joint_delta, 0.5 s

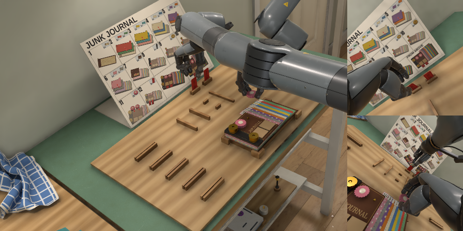R joints 120 46 -113 109 -104 61 -76, 512 -29 889, 1 0 -100, 98 -21 1, 21, tips 17 29 123, 25 68 125, 6 66 124, -13 42 59. L joints 95 20 -92 39 -92 50 -146, 733 -67 891, 0 0 -100, -98 19 0, 23, tips 17 -27 123, 25 -67 125, 6 -67 125, -13 -40 67. Torso joints 556. Base. Camera 117 865 1581, 49 -63 -61, -84 -52 -14

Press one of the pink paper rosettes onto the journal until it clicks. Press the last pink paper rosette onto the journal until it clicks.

R492387546440524541545485t501505499i500496499m500498499r500501499 L500499500499500500500499t500500500i500500500m500500500r500500501 B500500500
